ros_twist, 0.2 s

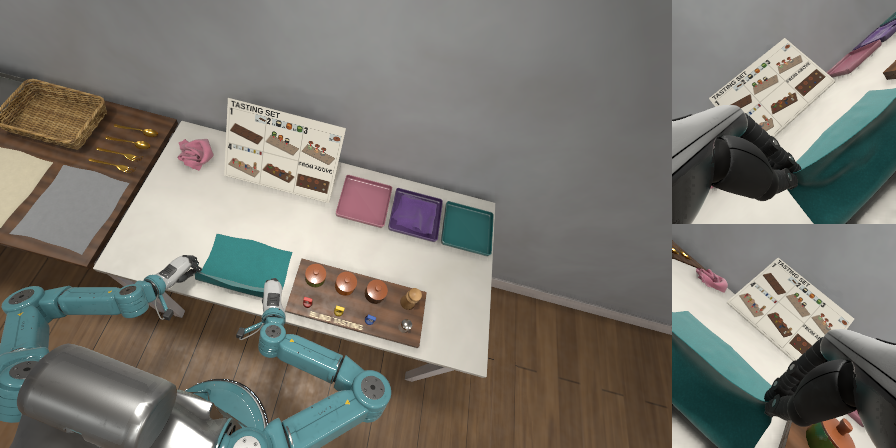R 494 -130 912, 37 18 -91, 90 18 40, 0, tips 15 40 125, 22 47 125, 8 48 126. L 486 114 911, 37 -18 -91, -90 18 -40, 0, tips 12 -46 123, 21 -51 126, 5 -51 127. Base. Camera 186 -311 2051, 46 4 -89, 26 -96 10

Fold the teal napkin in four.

right_twist: {linear: {x: 0.122, y: 0.004, z: 0.015}, angular: {x: 0.01, y: 0.55, z: 0.01}}
right_gripper: {position: 0.000}
right_thumb: {thumb_x: 0.000, thumb_y: 0.000, thumb_z: 0.000}
right_index: {index_x: 0.000, index_y: 0.000, index_z: 0.000}
right_middle: {middle_x: 0.000, middle_y: 0.000, middle_z: 0.000}
left_twist: {linear: {x: 0.122, y: 0.003, z: 0.014}, angular: {x: 0.04, y: 0.53, z: 0.00}}
left_gripper: {position: 0.000}
left_thumb: {thumb_x: 0.000, thumb_y: 0.000, thumb_z: 0.000}
left_index: {index_x: 0.000, index_y: 0.000, index_z: 0.000}
left_middle: {middle_x: 0.000, middle_y: 0.000, middle_z: 0.000}
cmd_vel: {linear: {x: 0.000, y: 0.000}, angular: {z: 0.00}}
